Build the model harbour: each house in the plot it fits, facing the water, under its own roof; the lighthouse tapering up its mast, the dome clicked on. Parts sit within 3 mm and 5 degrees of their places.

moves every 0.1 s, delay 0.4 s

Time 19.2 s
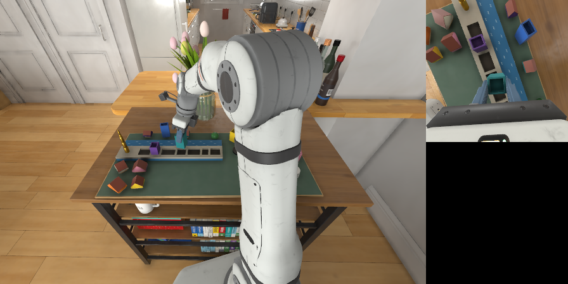C541 R472613382477597505520500598035e519518301 E485542

hold
hold
hold
R500501500
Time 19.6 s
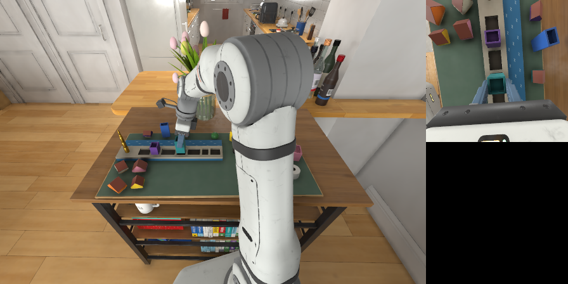C541 R472616379476597499499501600035e518519303 E485542

R500503500
R500505500
R500505500
R500504499
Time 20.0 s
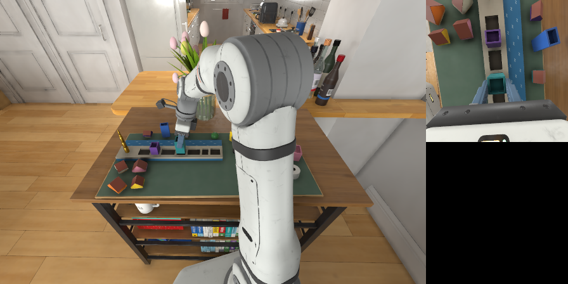C541 R472616379476597499499501600035e518519303 E485542

R500505500
R500505500
R500504500
hold
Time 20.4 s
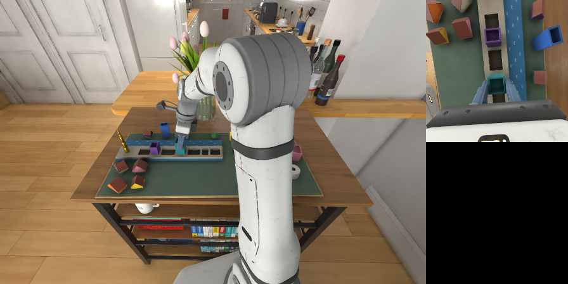C541 R472618379476597499499501600035e518519303 E485542

hold
R500500500
hold
hold
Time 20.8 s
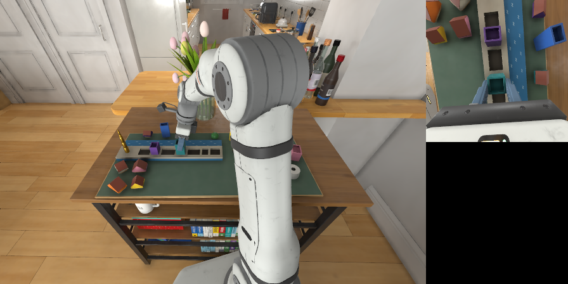C541 R471619379476597499499500600035e518519304 E485542

hold
R500500500500500500514
R500500500500500500512
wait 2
R500497500
R500490500
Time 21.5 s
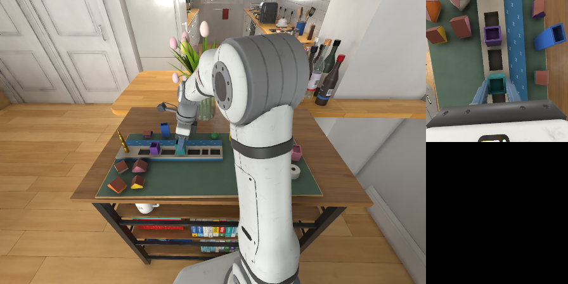C541 R472619379476597499499501600040e518519304 E485542

R501482500
R503476500
R511476503500501499503
R526482508500502498500
